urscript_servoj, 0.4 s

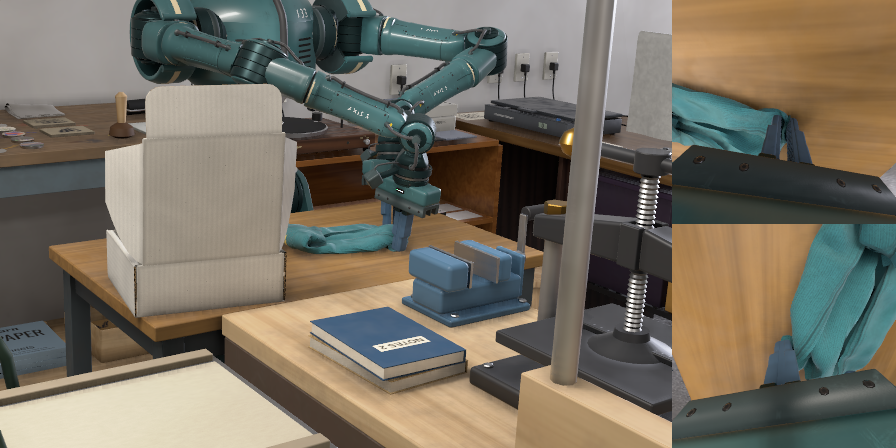R joints 87 -8 -117 45 113 -76 -56, 522 29 14, -14 -2 -99, -96 -24 14, 0. L joints 88 37 -112 116 63 -60 74, 415 93 16, 24 -15 -96, 27 96 -8, 10. Torso joints 422. Base. Camera 1969 -1110 561, -79 55 -27, 56 83 4
servoj([1.5241, -0.1335, -2.0411, 0.7812, 1.9726, -1.3235, -0.9704]) # right
rq_move(255) # right
servoj([1.5298, 0.6389, -1.9623, 2.0314, 1.0918, -1.0444, 1.2896]) # left
rq_move(232) # left
set_torso([0.422])
set_base([0.000, 0.000, 0.0000])

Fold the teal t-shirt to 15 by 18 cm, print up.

servoj([1.4794, -0.2232, -2.0226, 0.6083, 1.9383, -1.3770, -1.2304]) # right
rq_move(249) # right
servoj([1.5254, 0.6366, -1.9619, 2.0270, 1.0921, -1.0418, 1.2876]) # left
rq_move(243) # left
set_base([0.000, 0.000, 0.0002])
